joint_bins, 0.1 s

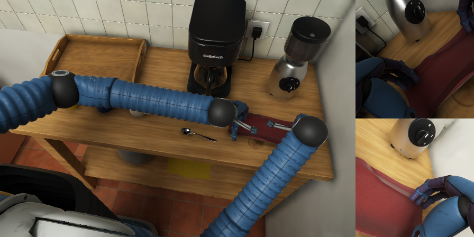R joints 6 17 40 112 18 -88 -7, 519 -701 874, 3 -1 -100, 90 -43 3, 84, tips 15 -9 143, 23 89 142, 6 91 142, -11 90 138. L joints 63 -17 -91 77 26 -73 88, 532 -514 875, -2 -21 -98, -96 27 -3, 82, tips 15 7 143, 23 -90 142, 6 -90 142, -11 -90 137. Torso joints 472. Camera 29 -385 1667, 53 11 -84, 17 -99 -2

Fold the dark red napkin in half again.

129 129 128 129 128 127 128 146 128 129 128 128 125 128 128 125 128 128 125 128 129 128 129 128 128 127 127 144 128 128 128 128 131 128 128 131 128 128 130 128 128
